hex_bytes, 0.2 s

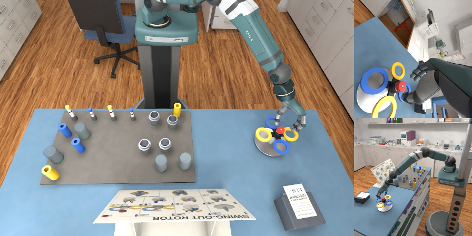R 473 709 460, -11 94 -32, 94 0 -33, 47, tips 15 16 124, 21 77 125, 4 79 126. Base. Camera 862, 3 83 56, 100 -4 0

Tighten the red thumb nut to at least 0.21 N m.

82880386F8008008008B58008008008067EE7FA8017EA7FA800800800
